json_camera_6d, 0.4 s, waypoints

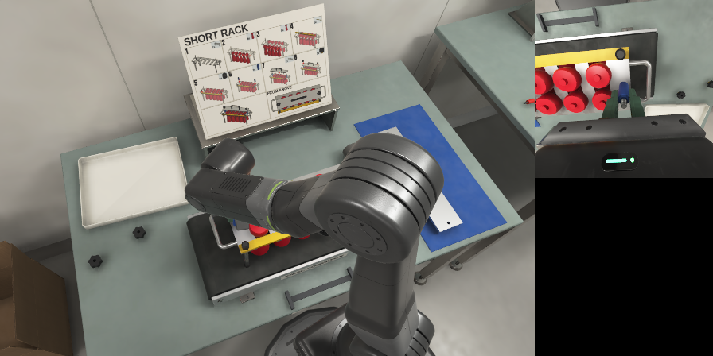R -74 86 903, -2 50 87, -94 30 -19, 18. Base. Camera 1082, 1 -50 -87
{"arm": {"position": [-0.074, 0.086, 0.903], "rotation": [0.352, 0.814, -0.462, -0.936, 0.297, -0.190], "gripper": 0.018}, "base": [0.000, 0.000, 0.000]}

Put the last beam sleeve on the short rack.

{"arm": {"position": [-0.074, 0.087, 0.907], "rotation": [0.352, 0.814, -0.463, -0.936, 0.297, -0.189], "gripper": 0.036}, "base": [0.000, 0.000, 0.000]}
